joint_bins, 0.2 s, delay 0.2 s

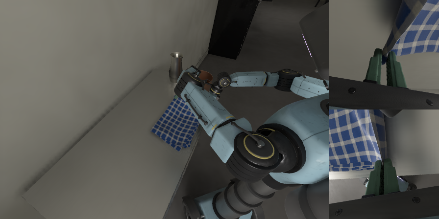R joints 72 12 -88 78 -98 63 -161, 476 62 74, 3 40 -92, 71 -65 -26, 3. L joints 89 7 -121 49 86 -73 91, 614 190 75, 17 38 -91, -72 67 15, 10. Torso joints 401. Camera -74 482 743, 65 -20 -73, -30 -96 -1

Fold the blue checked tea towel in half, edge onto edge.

128 128 128 127 128 128 126 0 126 126 128 124 128 128 126 12 128
